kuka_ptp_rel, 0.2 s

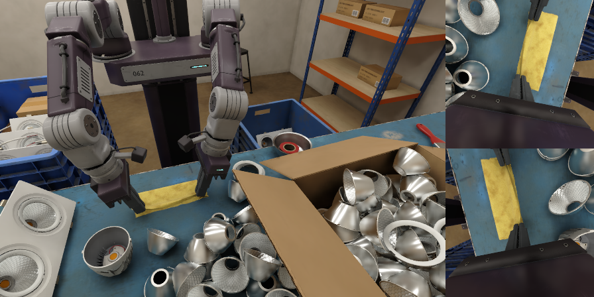R joints 4 75 50 13 60 -103, 552 -166 27, -7 20 -98, 100 5 -6, 1. L joints -14 76 49 20 55 -85, 546 -6 27, -4 -27 -96, -100 -4 5, 2. Torso joints 726. Camera 972 -69 512, -75 22 -63, 29 96 -1

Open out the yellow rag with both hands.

R: PTP_REL {A1 -0.21, A2 0.42, A3 -0.99, A4 -0.49, A5 0.73, A6 0.62}
R: GRIP(14.5)
L: PTP_REL {A1 0.03, A2 -0.14, A3 0.27, A4 0.06, A5 -0.09, A6 -0.06}
L: GRIP(13.8)
